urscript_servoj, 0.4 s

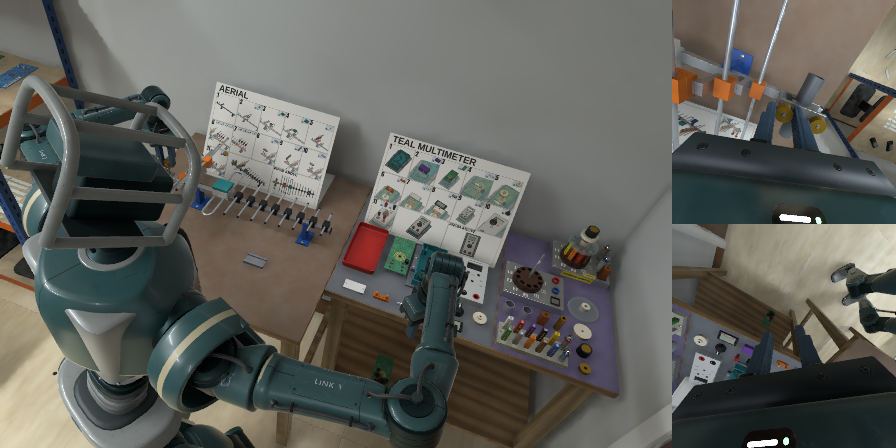R joints 110 66 -111 96 98 -87 141, 460 -381 182, 0 0 -100, -92 39 0, 32. L joints 45 80 -43 92 84 -92 -138, 408 507 130, 1 0 -100, -55 83 -1, 23. Torso joints 436. Base. Camera -141 -558 1056, 57 42 -71, 68 -73 11
servoj([1.9194, 1.1529, -1.9313, 1.6705, 1.7069, -1.5178, 2.4558]) # right
rq_move(182) # right
servoj([0.7924, 1.4017, -0.7528, 1.6030, 1.4574, -1.6141, -2.4099]) # left
rq_move(202) # left
set_torso([0.436])
set_base([0.000, 0.000, 0.0000])

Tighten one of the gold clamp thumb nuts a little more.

servoj([0.7941, 1.3961, -0.7510, 1.6005, 1.4539, -1.6204, -2.7046]) # left
rq_move(176) # left
